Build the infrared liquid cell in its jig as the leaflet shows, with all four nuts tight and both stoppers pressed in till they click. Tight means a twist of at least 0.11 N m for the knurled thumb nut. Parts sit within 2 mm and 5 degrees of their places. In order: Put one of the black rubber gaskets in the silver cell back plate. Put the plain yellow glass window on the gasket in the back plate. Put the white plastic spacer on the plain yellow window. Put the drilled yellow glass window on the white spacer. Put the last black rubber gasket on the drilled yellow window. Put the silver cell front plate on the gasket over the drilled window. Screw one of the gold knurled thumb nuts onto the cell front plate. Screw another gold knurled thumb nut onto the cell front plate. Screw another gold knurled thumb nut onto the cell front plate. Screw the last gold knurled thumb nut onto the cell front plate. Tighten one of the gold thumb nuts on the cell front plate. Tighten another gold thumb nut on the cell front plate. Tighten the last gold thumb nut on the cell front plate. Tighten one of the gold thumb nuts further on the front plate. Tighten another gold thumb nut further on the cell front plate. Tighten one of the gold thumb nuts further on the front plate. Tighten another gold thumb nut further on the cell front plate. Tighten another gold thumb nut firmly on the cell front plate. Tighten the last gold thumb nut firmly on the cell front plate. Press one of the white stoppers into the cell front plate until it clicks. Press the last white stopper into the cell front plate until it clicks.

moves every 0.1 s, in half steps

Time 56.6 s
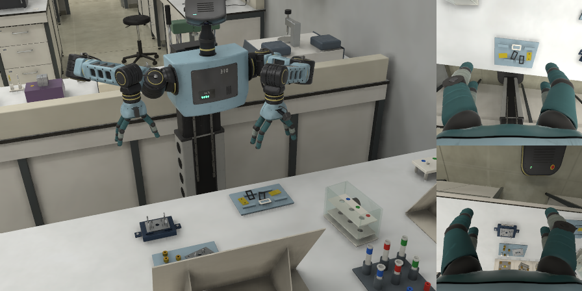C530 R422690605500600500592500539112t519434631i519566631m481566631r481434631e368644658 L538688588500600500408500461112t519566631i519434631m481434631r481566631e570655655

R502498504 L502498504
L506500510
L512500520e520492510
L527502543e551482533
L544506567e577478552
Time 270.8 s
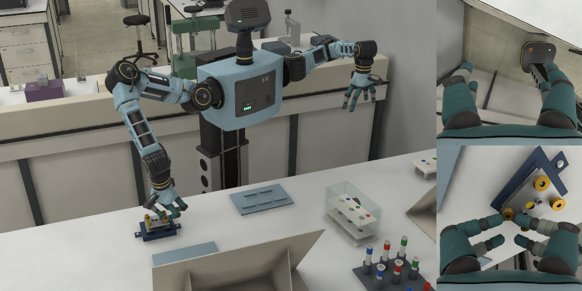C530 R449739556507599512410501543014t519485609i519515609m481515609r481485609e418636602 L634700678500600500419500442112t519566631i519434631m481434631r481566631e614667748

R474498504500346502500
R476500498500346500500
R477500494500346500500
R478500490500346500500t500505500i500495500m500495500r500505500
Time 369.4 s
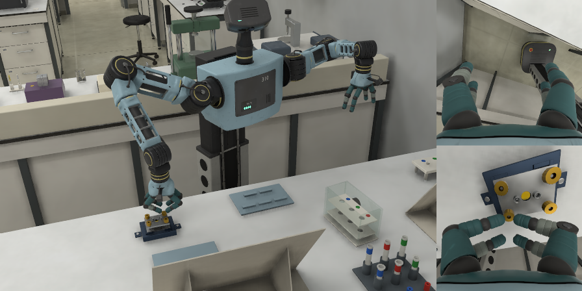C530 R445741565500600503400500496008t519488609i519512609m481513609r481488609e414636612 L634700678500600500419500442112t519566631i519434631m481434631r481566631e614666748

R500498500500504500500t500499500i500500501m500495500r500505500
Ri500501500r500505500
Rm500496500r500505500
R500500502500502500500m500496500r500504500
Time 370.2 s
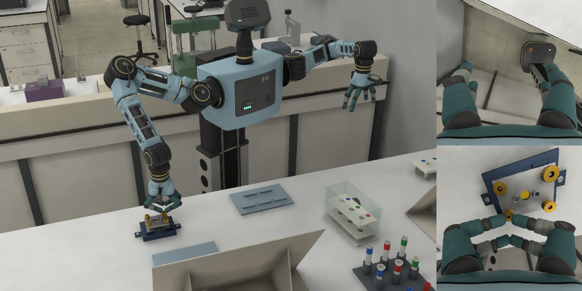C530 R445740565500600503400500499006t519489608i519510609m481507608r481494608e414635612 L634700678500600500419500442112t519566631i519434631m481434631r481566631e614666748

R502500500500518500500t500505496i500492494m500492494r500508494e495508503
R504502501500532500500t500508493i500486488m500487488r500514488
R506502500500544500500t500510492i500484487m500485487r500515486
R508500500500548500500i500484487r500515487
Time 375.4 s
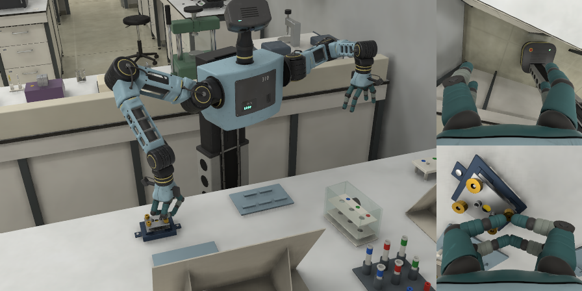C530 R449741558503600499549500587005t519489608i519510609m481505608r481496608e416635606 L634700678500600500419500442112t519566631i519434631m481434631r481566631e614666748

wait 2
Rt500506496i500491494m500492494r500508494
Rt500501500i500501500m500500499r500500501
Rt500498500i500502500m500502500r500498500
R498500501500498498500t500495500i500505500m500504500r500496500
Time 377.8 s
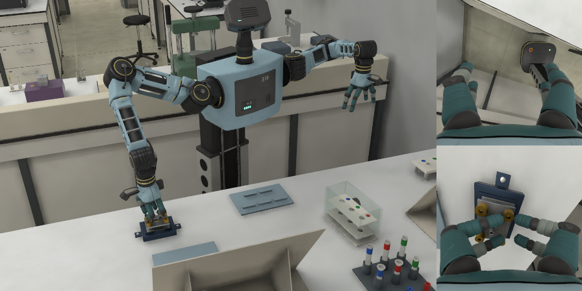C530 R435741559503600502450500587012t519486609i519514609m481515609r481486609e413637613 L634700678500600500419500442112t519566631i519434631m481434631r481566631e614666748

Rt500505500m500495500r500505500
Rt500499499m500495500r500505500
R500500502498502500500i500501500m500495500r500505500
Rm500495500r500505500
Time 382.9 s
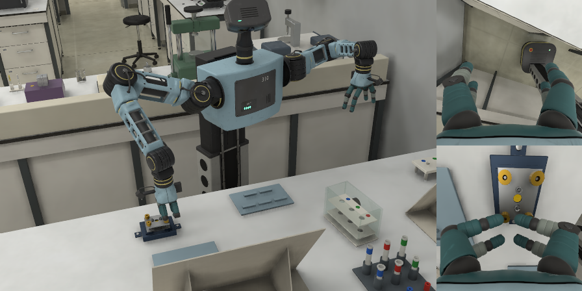C530 R450739553502600501466500594013t519485609i519515609m481514609r481485609e414640605 L634700678500600500419500442112t519566631i519434631m481434631r481566631e614666748

R510514501500478498500
hold
hold
hold
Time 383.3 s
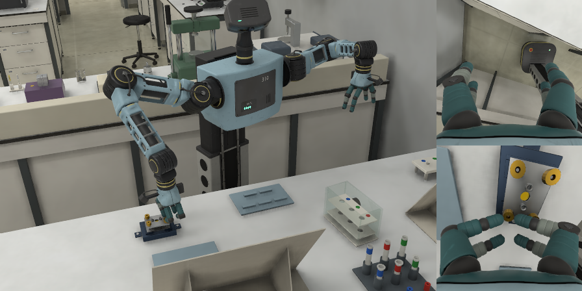C530 R452741553503600502457500590013t519485609i519515609m481515609r481485609e414641603 L634700678500600500419500442112t519566631i519434631m481434631r481566631e614666748

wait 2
Rt500505499i500495500m500495500r500505500
R500500500498502500500
Rt500505500m500495500
Rt500499500i500495500m500495500r500505500
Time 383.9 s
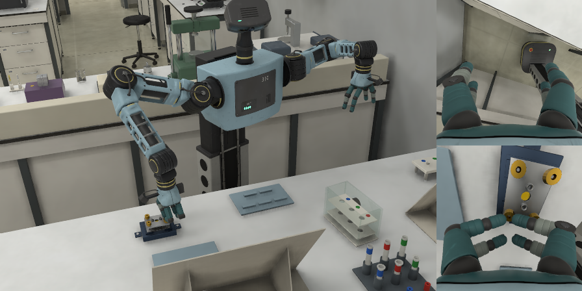C530 R452741553503600501458501591006t519489609i519511609m481511609r481489609e414641603 L634700678500600500419500442112t519566631i519434631m481434631r481566631e614666748

R500500502500502500500i500501500m500495500r500505500
R500500502500504500500i500501500m500495500r500505500
Rt500501500i500499500m500499500r500501500
R500500500t500505497i500493495m500495495r500505495
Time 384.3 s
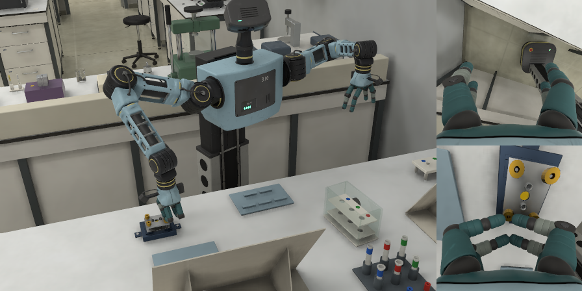C530 R452741553503600501459501591008t519488609i519511609m481507609r481493609e414641603 L634700678500600500419500442112t519566631i519434631m481434631r481566631e614667748

R500500500500502500500t500507496i500490493m500493493r500507493
R500500500500502500500t500505497i500492495m500494495r500506495
Ri500491495
R500500500500504500500t500506496i500491494m500494496r500506496
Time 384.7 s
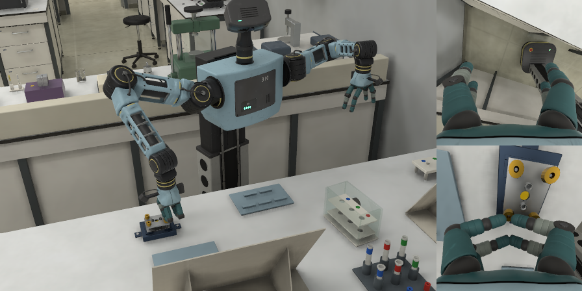C530 R452741553503600501460501592005t519489609i519510609m481506607r481494607e414641603 L634700678500600500419500442112t519566631i519434631m481434631r481566631e614666748

Ri500490494
Ri500490493m500493495r500507495
R500500500500502500500
R500500500500502500500t500507495i500489492m500492494r500508494
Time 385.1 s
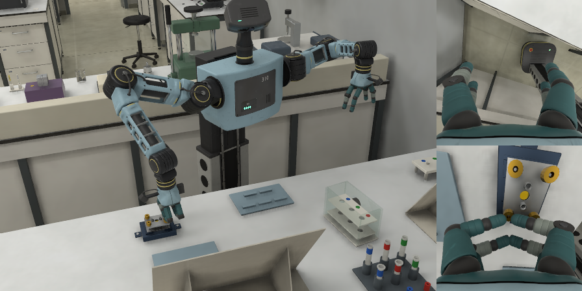C530 R452741553503600501461501592005t519489609i519510609m481506607r481495607e414641603 L634700678500600500419500442112t519566631i519434631m481434631r481566631e614666748

hold
R500500500500504500500t500508494i500487490m500491493
R500500500500506500500r500509493
R500500498500518500500
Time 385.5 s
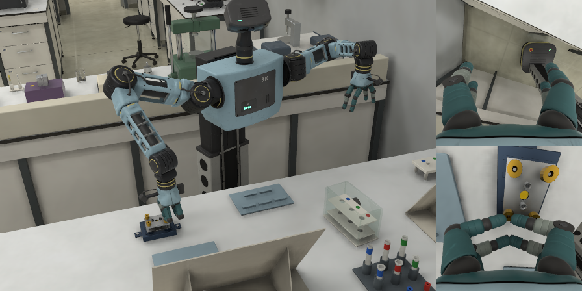C530 R452741553503600501463500593005t519489609i519510609m481505607r481495607e415641603 L634700678500600500419500442112t519566631i519434631m481434631r481566631e614666748

R501500496500532498500t500509493i500486489m500490492r500510492
R501500494500544498500
R500500492500550500500t500510493i500485488m500489491r500511491
R500500492500552500500
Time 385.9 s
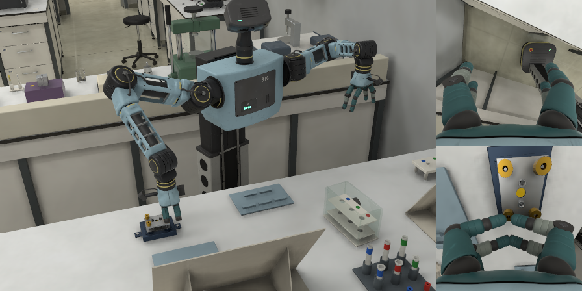C530 R452740552504600500482500598005t519489609i519510609m481505607r481495607e415641603 L634700678500600500419500442112t519566631i519434631m481434631r481566631e614666748

R500500492500554500500t500511492i500484487m500488490r500512490
R498500491500554500500e499504498
R498500493500552500500e499506498
R498500493500542500500
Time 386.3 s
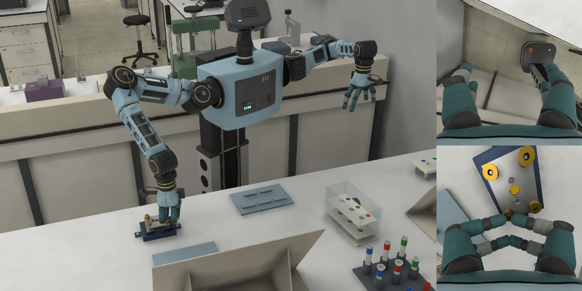C530 R452740551503600499511500599005t519489609i519510609m481505607r481495607e415641602 L634700678500600500419500442112t519566631i519434631m481434631r481566631e614666748

R497500495500532500500
R499500498500524500500
R499500498498520500500
R499500498498520500500
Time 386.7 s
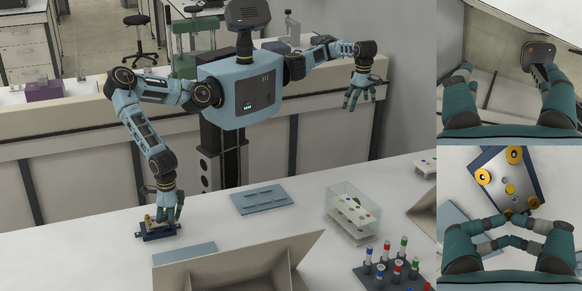C530 R452740550503600499526500597005t519489609i519510609m481505607r481495607e415641602 L634700678500600500419500442112t519566631i519434631m481434631r481566631e614666748

R498500500500520500500
R498502500500520500500
R498502500500518500500
R496502499500518500500
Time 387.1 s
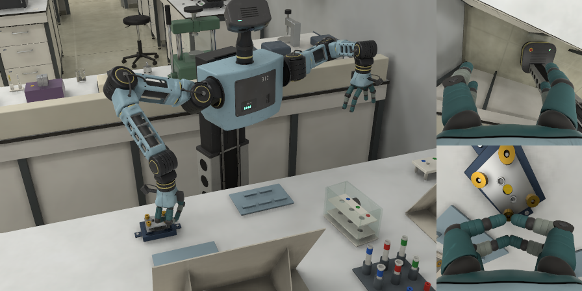C530 R452740549503600498535501594005t519489609i519510609m481505607r481495607e415641602 L634700678500600500419500442112t519566631i519434631m481434631r481566631e614666748

R496500499500518500500
R496500499500520500500
R496502499500520498500
R499502498500520498500
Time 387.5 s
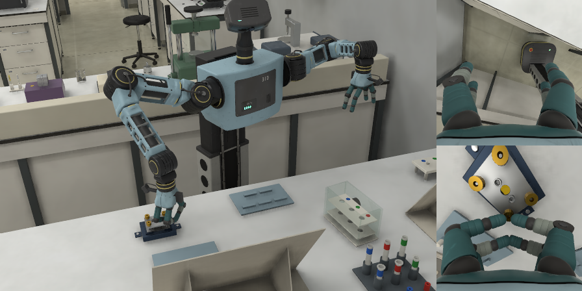C530 R452740549503600498544500590005t519489609i519510609m481505607r481495607e415641601 L634700678500600500419500442112t519566631i519434631m481434631r481566631e614666748

R499502498498520500500
R499502498498518500500
R498502500500518500500
R499502498500518500500
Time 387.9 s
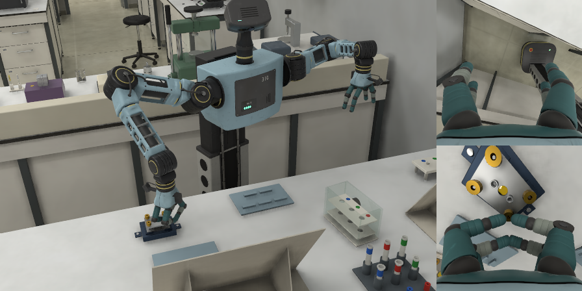C530 R451740549503600498552501585005t519488609i519510609m481505607r481495607e415641601 L634700678500600500419500442112t519566631i519434631m481434631r481566631e614666748

R499502498500518500500
R498502500500514500500
hold
hold
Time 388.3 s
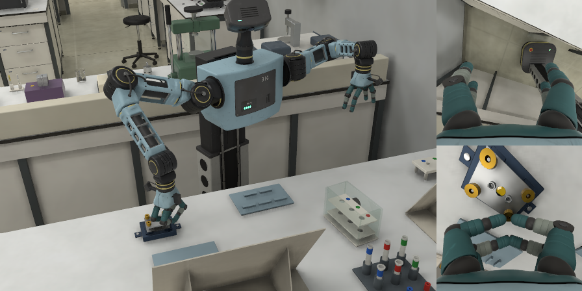C530 R451740548502600498559501581005t519488609i519510609m481505607r481495607e415641601 L634700678500600500419500442112t519566631i519434631m481434631r481566631e614666748

hold
R500502500499502498500
hold
hold
hold
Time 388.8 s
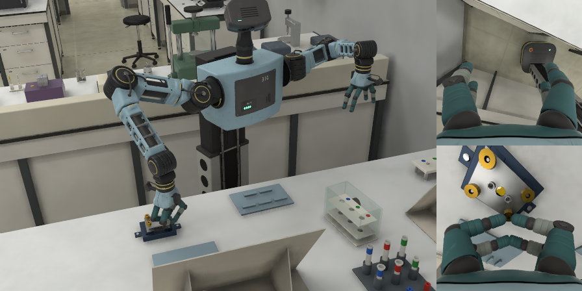C530 R451740548503600497559500581005t519488609i519510609m481505607r481495607e415641601 L634700678500600500419500442112t519566631i519434631m481434631r481566631e614666748

R498502500500510500500
R498502500500518500500
R497502497500524500500
R497502497500526500500
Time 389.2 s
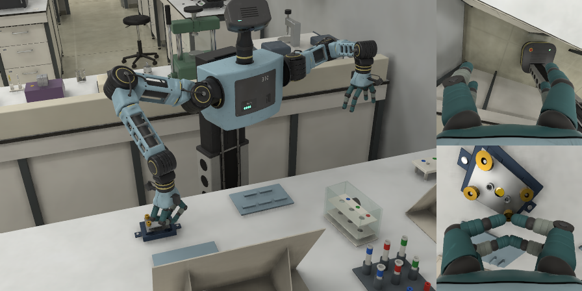C530 R451740548503600497564500576006t519488609i519510609m481505607r481495607e415640601 L634700678500600500419500442112t519566631i519434631m481434631r481566631e614666748

R497502497500528500500
R497502497500528500500
hold
hold
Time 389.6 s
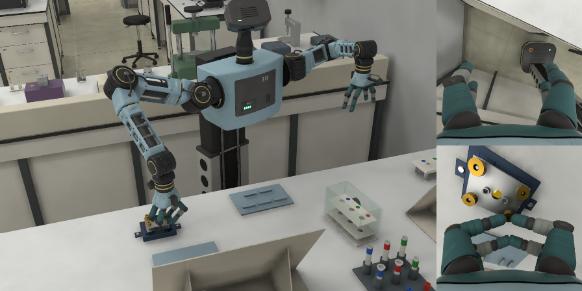C530 R450740548502600498574500567005t519489609i519510609m481505607r481495607e416640601 L634700678500600500419500442112t519566631i519434631m481434631r481566631e614666748

hold
hold
R500502498498502500500
hold
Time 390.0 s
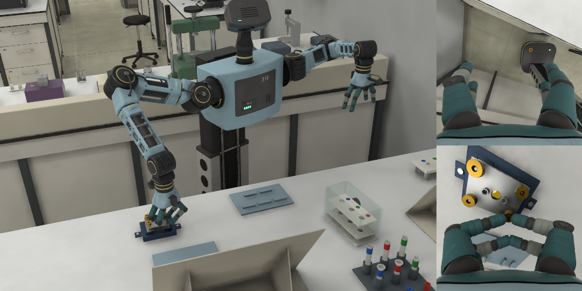C530 R450740548502600497576500565005t519489609i519510609m481505607r481495607e416640601 L634700678500600500419500442112t519566631i519434631m481434631r481566631e614666748

hold
hold
R500500500500500500500
hold
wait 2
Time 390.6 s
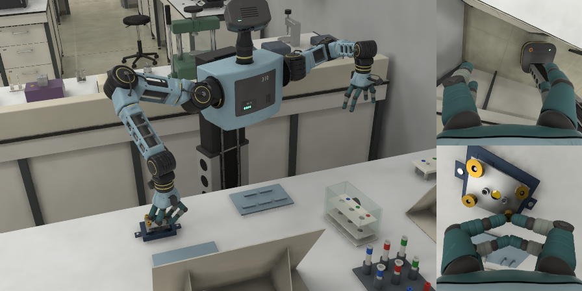C530 R450740548502600497576500565005t519489609i519510609m481505607r481495607e416640601 L634700678500600500419500442112t519566631i519434631m481434631r481566631e614666748

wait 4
Rt500511491
Rt500506496i500492494m500494495r500506495
R500502498t500499500i500501500m500501500r500499500
R500502498500500500500t500497500i500503500m500502500r500498500
R500500500500498500500t500495500i500505500m500504500r500496500
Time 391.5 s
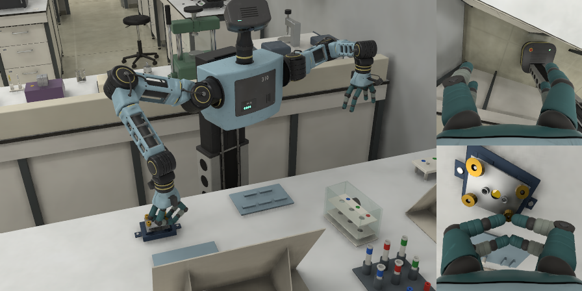C530 R450740547502600497576500565008t519487609i519511609m481507608r481493607e416640601 L634700678500600500419500442112t519566631i519434631m481434631r481566631e614666748

R500494502500496500500t500496500
R501486504500488500500t500499500m500505500r500495500
R503486513500464500500m500505501r500495501
R505490520500436500500m500505501r500495501
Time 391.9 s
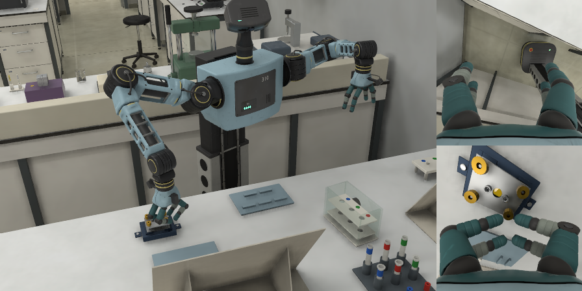C530 R451739548502600497568500573014t519485609i519515609m481512608r481488608e416639602 L634700678500600500419500442112t519566631i519434631m481434631r481566631e614666748

R505496530500406500500r500496501
R503498536500386500500m500502501r500498501
R500498541500374500500
R497500543500368500500e494494525
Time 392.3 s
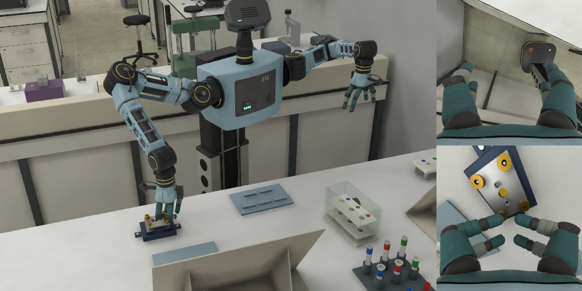C530 R451739554503600499514501599014t519485609i519515609m481514609r481485608e415638604 L634700678500600500419500442112t519566631i519434631m481434631r481566631e614666748

R493500544500366500500e493496529
R489500543500366500500
R485498542500366500500
R484498539502370500500
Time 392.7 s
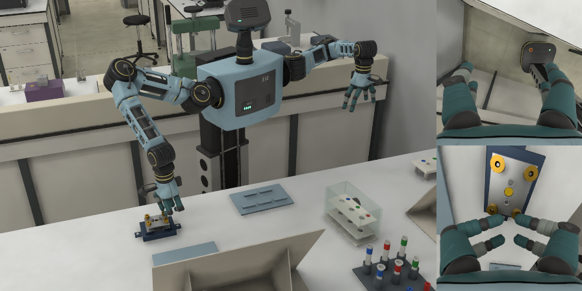C530 R449739560503600501444501583014t519485609i519515609m481515609r481485609e414637609 L634700678500600500419500442112t519566631i519434631m481434631r481566631e614667748

R483500535502380500500
R483502527502398500500
R487508519500428500500
R491514510500456500500
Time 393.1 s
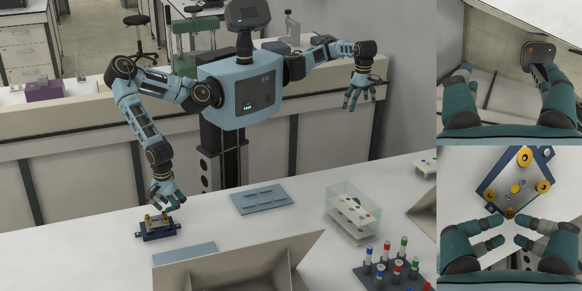C530 R447739564501600503410500543014t519485609i519515609m481515609r481485609e414635612 L634700678500600500419500442112t519566631i519434631m481434631r481566631e614667748

R497514505
hold
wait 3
R498498501
R498498500t500505500i500495500m500495501r500505501
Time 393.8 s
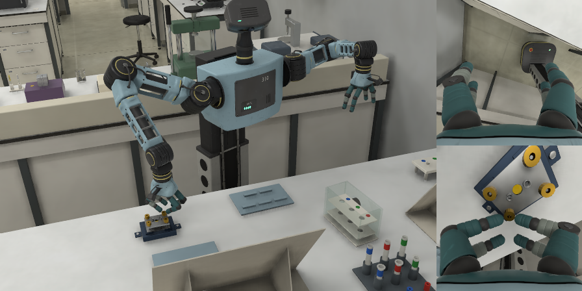C530 R447741565501600503407500538014t519485609i519515609m481515609r481485609e414636611 L634700678500600500419500442112t519566631i519434631m481434631r481566631e614667748

R498498500500502498500
Rt500505500i500495500m500495500r500505500
R498500500500504500500t500501500i500495500m500495500r500505500
Rt500499500i500500499m500494500r500505500
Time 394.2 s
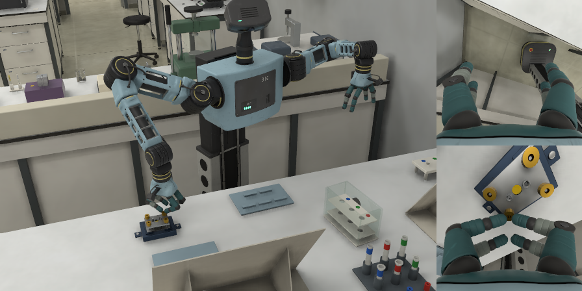C530 R447740565502600503408500539006t519489610i519511610m481509609r481491609e414636612 L634700678500600500419500442112t519566631i519434631m481434631r481566631e614667748

Rm500495500r500505500
R500502500500502500500t500503498i500496497m500497497r500503497
Rt500508495i500489493m500492492r500508492
R500500500500504500500t500512492i500484488m500487487r500513487
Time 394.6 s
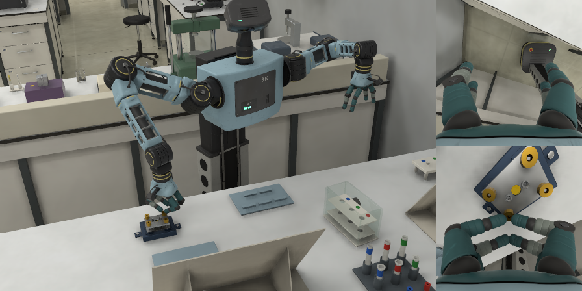C530 R447740565501600503408500540005t519489609i519510609m481506609r481494608e414636611 L634700678500600500419500442112t519566631i519434631m481434631r481566631e614667748

Rt500512491i500483486m500487487r500513487
Rr500513489
R500502502500502500500m500488489
Rr500512490
R500502502500504500500
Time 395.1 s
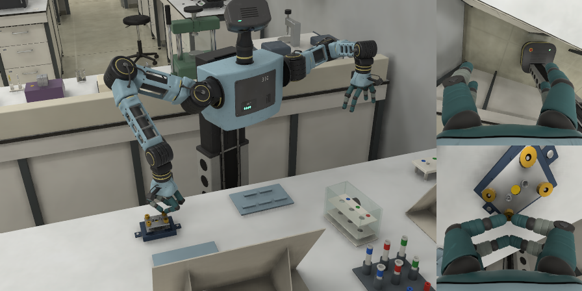C530 R447740565501600503409500542005t519489609i519510609m481505607r481495607e414636611 L634700678500600500419500442112t519566631i519434631m481434631r481566631e614667748

hold
R500502502502504499500
hold
R500502502500504498500
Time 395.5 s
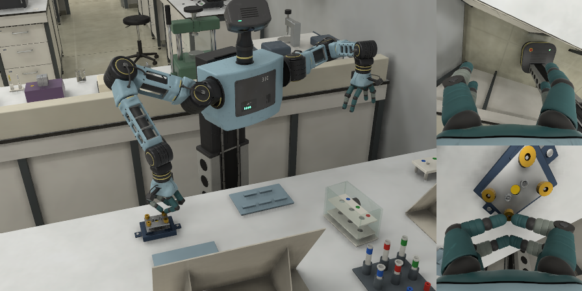C530 R447740565502600503410500543005t519489609i519510609m481505607r481495607e414636611 L634700678500600500419500442112t519566631i519434631m481434631r481566631e614667748

hold
R500502502500504500500
R500502500500506500500
R502502500500516500500
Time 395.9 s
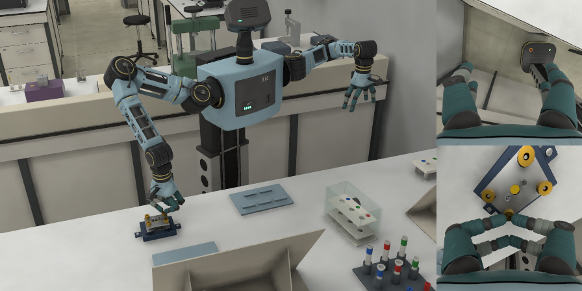C530 R447740564502600503411500545005t519489609i519510609m481505607r481495607e414636611 L634700678500600500419500442112t519566631i519434631m481434631r481566631e614667748

R502502499500528500500e496506499
R505502497500538500500
R505502497502544500500
R505502497500546500500
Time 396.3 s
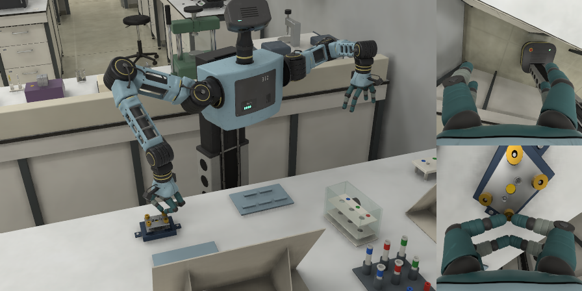C530 R448740564502600503421500561005t519489609i519510609m481505607r481495607e414636611 L634700678500600500419500442112t519566631i519434631m481434631r481566631e614666748

R505502497500548500500
R503502495500548500500
R503502495500546498500
R503500497500538498500
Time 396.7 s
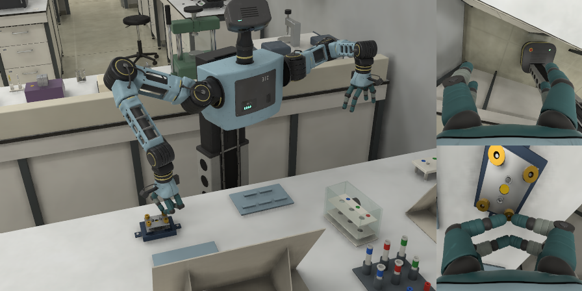C530 R449740563503600502438500579005t519489609i519510609m481505607r481495607e414636610 L634700678500600500419500442112t519566631i519434631m481434631r481566631e614666748

R500500498500528498500
R500502498500522500500
R500502498500518500500
R500500498500516500500
